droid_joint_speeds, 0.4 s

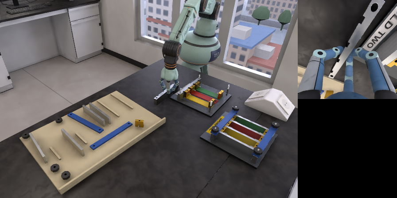R joints 75 64 58 2 57 -78, 151 -645 35, -4 0 -100, 100 2 -4, 11, tips 0 -20 146, 9 8 143, -2 8 145. Torso joints 321. Base. Camera 775 -1507 733, -54 61 -58, 75 66 0

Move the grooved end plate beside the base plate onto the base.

[0.00, -0.06, 0.00, 0.00, 0.06, 0.00, 0.93, 0.000, 0.000, 0.000, 0.000, 0.000, 0.000, -0.002, -0.001, 0.003, 0.000, 0.000, 0.000, 0.000]
